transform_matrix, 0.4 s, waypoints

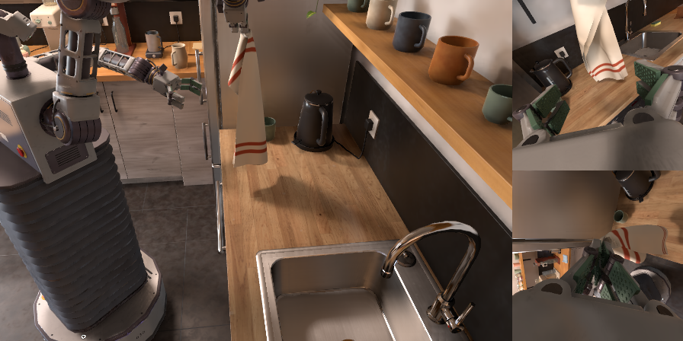R 484 -519 577, 58 40 -71, -58 -41 -71, 2. L 465 -297 288, 24 -93 -28, -97 -25 1, 112. Camera -359 -1255 898, 62 49 -61, 63 -78 1
right matrix: 0.573 -0.582 0.577 0.484 -0.819 -0.406 0.405 -0.519 -0.001 -0.705 -0.709 0.577; gripper: 0.002
left matrix: 0.075 -0.968 0.240 0.465 -0.267 -0.251 -0.930 -0.297 0.961 0.005 -0.277 0.288; gripper: 0.112

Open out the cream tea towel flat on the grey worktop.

right matrix: 0.723 -0.420 0.548 0.480 -0.671 -0.613 0.416 -0.517 0.161 -0.669 -0.725 0.586; gripper: 0.000
left matrix: 0.064 -0.966 0.250 0.470 -0.228 -0.258 -0.939 -0.294 0.972 0.003 -0.237 0.256
